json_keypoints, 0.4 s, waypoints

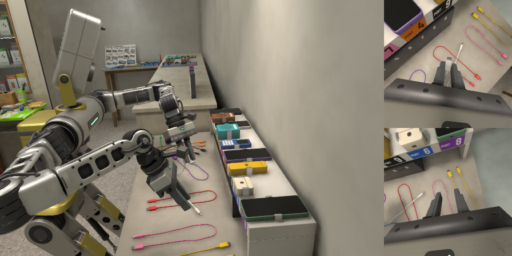R 437 -331 156, 50 0 -86, 1 -100 0, 31. L 449 -70 145, 30 -40 -87, -80 -61 0, 15. Base. Camera 472 -953 610, -1 93 -37, 100 -1 -6
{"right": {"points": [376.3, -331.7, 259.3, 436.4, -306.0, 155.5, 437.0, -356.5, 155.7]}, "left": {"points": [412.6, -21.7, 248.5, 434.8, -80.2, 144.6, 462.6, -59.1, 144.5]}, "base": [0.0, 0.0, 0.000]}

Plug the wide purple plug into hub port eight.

{"right": {"points": [376.3, -331.5, 259.2, 436.3, -305.8, 155.3, 436.9, -356.3, 155.5]}, "left": {"points": [360.1, 50.1, 367.2, 404.9, 8.7, 263.3, 416.0, 25.4, 263.4]}, "base": [-0.1, 0.0, 0.000]}
